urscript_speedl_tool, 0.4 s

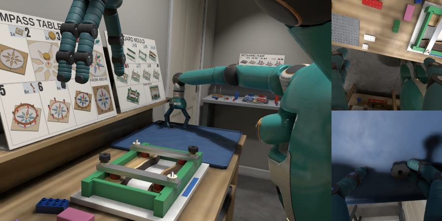R 73 336 1354, 0 100 -1, -91 0 41, 70, tips 0 -45 145, 12 43 147, -12 43 147. L -93 19 393, 0 100 0, 20 0 98, 126, tips 0 75 145, 12 -74 147, -12 -74 147. Base. Camera 1218, 1 19 98, 100 -5 0

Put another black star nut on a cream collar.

speedl(in_tool([0.000, 0.000, 0.000, 0.00, 0.00, 0.00]), a=5) # right
rq_move(126) # right
set_thumb([0.000, 0.011, 0.000]) # right
set_index([0.000, -0.009, 0.000]) # right
set_middle([0.000, -0.009, 0.000]) # right
speedl(in_tool([0.000, 0.000, 0.000, 0.00, 0.00, 0.00]), a=5) # left
rq_move(0) # left
set_thumb([0.000, 0.000, 0.000]) # left
set_index([0.000, 0.000, 0.000]) # left
set_middle([0.000, 0.000, 0.000]) # left
set_base([0.000, 0.000, 0.000])
